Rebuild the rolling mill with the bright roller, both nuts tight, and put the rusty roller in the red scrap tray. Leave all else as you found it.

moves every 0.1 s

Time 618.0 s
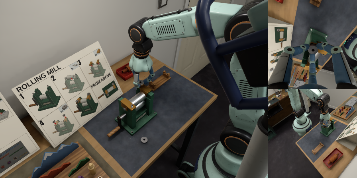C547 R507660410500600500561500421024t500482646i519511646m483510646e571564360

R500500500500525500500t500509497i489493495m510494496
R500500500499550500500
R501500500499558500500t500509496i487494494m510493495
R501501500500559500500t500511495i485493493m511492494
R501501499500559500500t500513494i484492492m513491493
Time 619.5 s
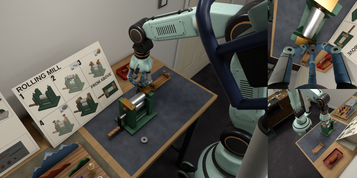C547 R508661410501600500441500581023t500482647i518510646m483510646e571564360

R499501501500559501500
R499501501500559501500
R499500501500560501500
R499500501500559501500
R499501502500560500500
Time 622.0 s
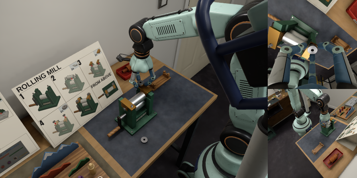C547 R508661410500600500567500574034t500475647i522512646m479512646e571564360

R500500500500441500500
R500500500501440500500
R500500500501442500500
R500500500500441499500
R500500500500440499500
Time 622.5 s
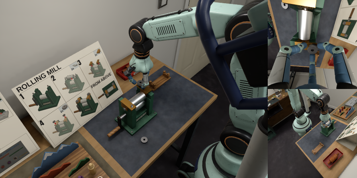C547 R508661410500600500452500588035t500474647i522513646m478513646e571564360

R500500500500441500500
R500500500500441500500
R500500500500441500500
R500500500501441500500
R500499500501441500500
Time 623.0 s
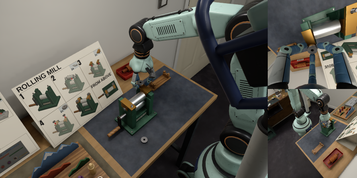C547 R508661410500600500400500494035t500474647i522513646m478513646e571564360

R500499500500441499500
R500500500500442499500
R500501500500440500500
R500500500501441500500
R500499500501442500500
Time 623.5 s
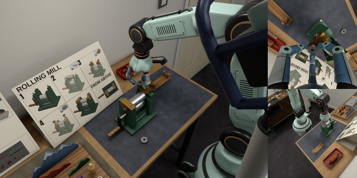C547 R508661410500600500462500408035t500474647i522513646m478513646e571564360

R500500500500441500500
R500500500500442500500
R500500500501441500500
R500500500501445500500
R500500500500465500500
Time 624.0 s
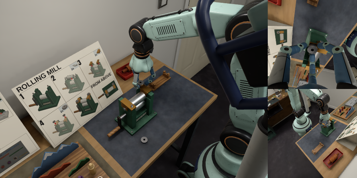C547 R508661410500600500561500421035t500474647i522513646m478513646e571564360

hold
R500500500500498500500
hold
hold
R500500500500502500500t500506499i496498500m504498500
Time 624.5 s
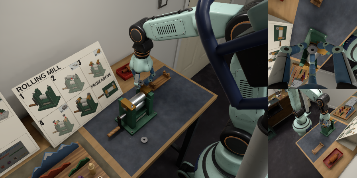C547 R508661410500600500564500423035t500474647i522512646m478513646e571564360

R500500500500503500500
R500500500500503500500t500506499i496498500
R500500500500508500500t500502500i496498500m504498500
R500500500500528500500t500499500i501500500m504498500
R500500500500548500500t500501500i498499500m501499500
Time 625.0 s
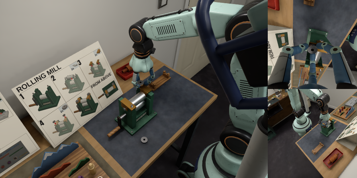C547 R508660410500600500537500407027t500478647i519510647m483512647e571564360

R500500500500557500500t500507498i492496497m506495497
R500500500499559500500t500512495i485493493m511491493
R500500500499560500500t500514494i482491491m515489491
R500500500500559500500i484491491
R500500500500559500500t500513494m514490492
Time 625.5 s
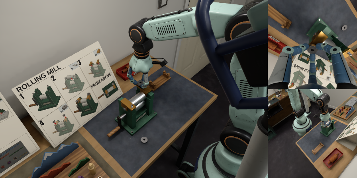C547 R508661410500600500442500419024t500480646i517510646m483511646e571564360

R500500500500559500500
R500499500500558500500
R500499500500559501500
R500500500499559501500
R500499500499560501500
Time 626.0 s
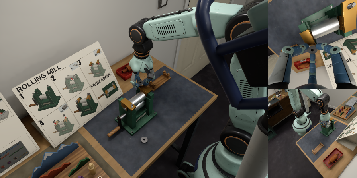C547 R508661410500600500404500527024t500480646i517510646m483511646e571564360

R500499500500560500500
R500500500500559500500
R500500500499558500500
R500499500499560501500
R500499500500560500500m514489492
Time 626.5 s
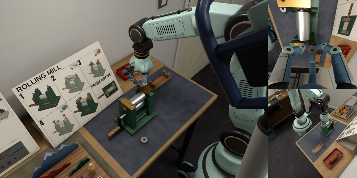C547 R508661410500600500471500596024t500480646i517510646m483511646e571564360

R500500500500559500500
R500500500500559500500
R500499500500559500500
R500499500500560500500
R500500500500560501500
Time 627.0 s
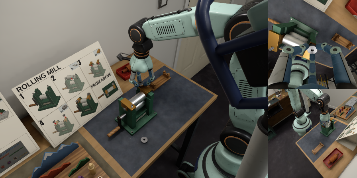C547 R508661410500600500581500559024t500480646i517510646m483510646e571564360

R500500500500560501500
R500499500500559500500
R500499500500559500500
R500500500500555500500
R500499500500535500500
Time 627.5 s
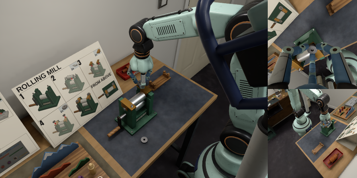C547 R508661410500600500592500460024t500480646i517510646m483510646e571564360

hold
R500500500500502500500t500511495i488492494m512490493
Rt500509496i491493495m509492494
hold
R499499500500499500500t500507497i493495496m507494496
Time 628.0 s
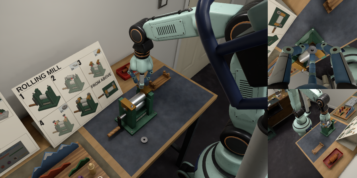C547 R508661410500600500590500455024t500480646i517510646m482510646e571564360

R499499500500498500500t500503499i497498499m503498499
R500499500500493500500t500499500i501500500m499500500
R500500500500473500500t500497500i502501500m498501500
R500500500500453500500t500496500i504502500m497502500
R500500500500444500500
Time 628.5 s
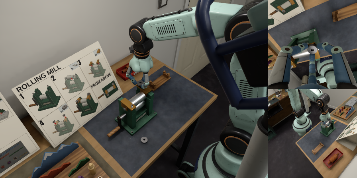C547 R508661410500600500600500493030t500477647i519512647m480511646e571564360

R500500500501441500500
R500500500501440500500t500499500m499501500
R500500500500440499500t500499500i501500500
R500500500500440499500
R500500500500442500500m499500500
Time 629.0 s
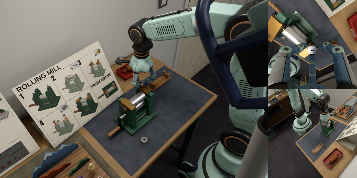C547 R508661410500600500539500592035t500474647i522513647m478513646e571564360

R500500500500441500500
R500500500500441500500
R500500500500442500500
R500500500500441500500
R500500500500440500500
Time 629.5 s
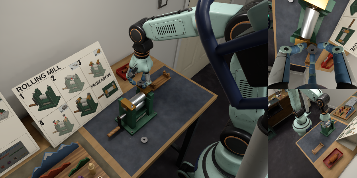C547 R508661410500600500443500582035t500474647i522513647m477513646e571564360

R500500500501440500500
R500500500501440500500
R500499500500440499500
R500499500500440499500
R500500500500441500500
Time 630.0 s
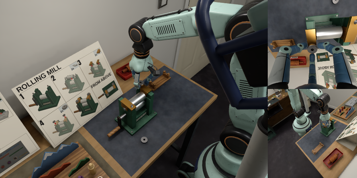C547 R508660410500600500404500473035t500474647i522513647m477513646e571564360

R500500500501441500500
R500500500501441500500
R500500500500441500500
R500500500500442500500
R500500500501440500500
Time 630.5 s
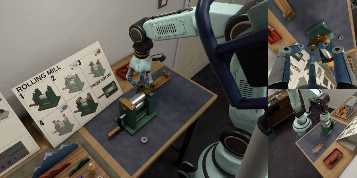C547 R508660410500600500472500404035t500474647i522513647m477513646e571564360

R500500500501441500500
R500500500500442499500
R500500500500445499500
R500500500500465500500
hold
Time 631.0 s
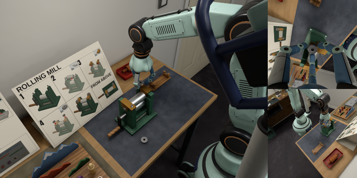C547 R508660410500600500564500423035t500474647i522513647m477513646e571564360

hold
hold
Rt500505500i496497500m504498500
R500500500500502500500
R500500500500504500500t500505500i496497500m504498500
R500500500500508500500t500505500i495498500m504498500
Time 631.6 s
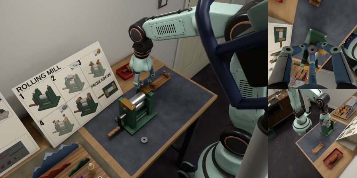C547 R508660410500600500560500420027t500479647i519510647m481511647e571564360

R500500500500527500500t500501500i499500500m504498500
R500500500500548500500t500503499i496498498m503498499
R500500500500557500500t500508496i489495494m508494495
R500500500500558500500t500513494i483492491m514491492
R500500500500559500500t500514493i482491490m515490491
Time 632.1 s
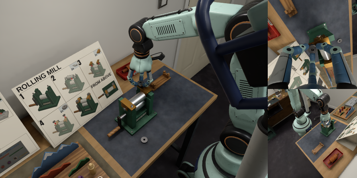C547 R508661410500600500472500404024t500480646i518510646m483510646e571564360

R500500500500559500500t500513494i483491491
R500500500500559501500
R500500500500558501500
R500499500499559500500
R499499500499558500500
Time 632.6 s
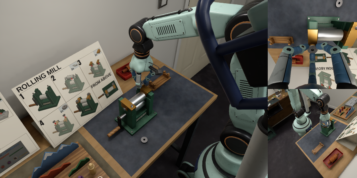C547 R508661410500600500404500472024t500481646i518510646m483510646e571564360

R499500500500559500500
R500500500500559501500
R500499500500558501500
R500499500499558500500
R499500500499559500500
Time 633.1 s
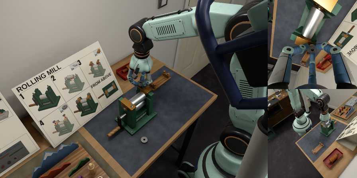C547 R508661410500600500441501581024t500481646i518509646m483510646e571564360

R500500500500560500500
R500499500500559500500
R500500500500558501500
R500500500500560501500
R500499500500559500500
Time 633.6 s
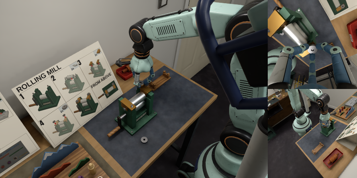C547 R508661410500600500547500588023t500481646i518509646m483510646e571564360

R500500501500559500500
R500500500500559500500
R500499500500559500500
R500500500500559500500
R500500500500560500500
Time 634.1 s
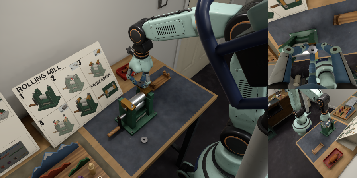C547 R508661410500600500600500496023t500481646i517510646m483510646e571564360

R500499500500555501500
R500499500500534500500
R500500500500511500500
R500500500500502500500t500511496i487493494m512492494
Rt500509496i489494495m510493495
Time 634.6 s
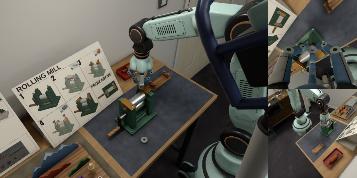C547 R508661410500600500590500456024t500480646i518510646m482510646e571564360

hold
Rt500507497i492495496m508495496
R500500500500498500500t500502499i497498499m503498499
R500500500500493500500t500499500i501500500m499500500
R500500500500475500500t500497500i503501500m497502500
R500500500500456500500t500496500i504502500m497502500
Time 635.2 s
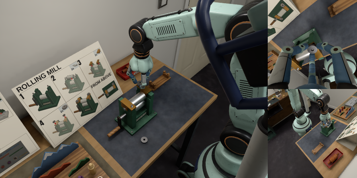C547 R508661410500600500596500472028t500478647i519511647m480510646e571564360

R500500500500448500500
R500500500500446500500t500497500
R500500500500445500500m499501500
R500500500500445500500
R500500500501445500500i500501500
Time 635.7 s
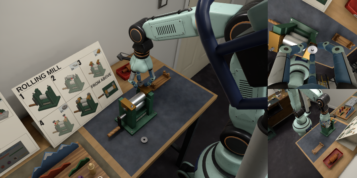C547 R508661410500600500566500575035t500474647i522512647m478512646e571564360

R500500500501445500500
R500500500500446500500
R500500500500445500500
R500500500500445500500
R500500500500446499500
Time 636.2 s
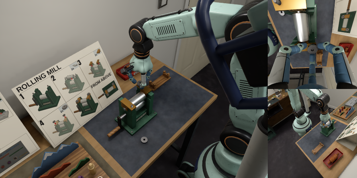C547 R508661410500600500469500595035t500474647i522513647m478513646e571564360

R500500501501445499500
R500500500501446500500
R500500500500445500500
R500500500500445500500
R500500500500446500500
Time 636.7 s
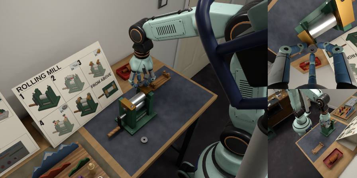C547 R508661410500600500402500522035t500474647i522513647m478513646e571564360

R500500500500446500500
R500500500501445499500
R500500500501445499500
R500500500500445500500
R500500500500449500500
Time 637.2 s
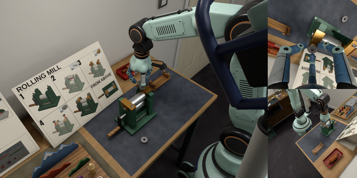C547 R508661410500600500431500428035t500474647i522513647m478513646e571564360

R500500500500468500500
hold
hold
hold
Rt500505500i496497500m504498500
R500500500500502500500
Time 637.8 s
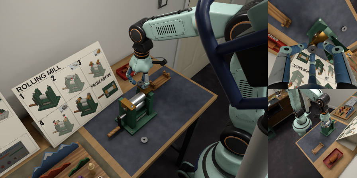C547 R508661410500600500445500416034t500475647i522513647m478512646e571564360

R500500500500504500500t500505500i496497500
R500500500500508500500i495497500m504498500
R500500500500527500500t500500499i499500500
R500500500500547500500t500505498i493497497m505497498
R500500500500556500500t500513495i484492492m513491493
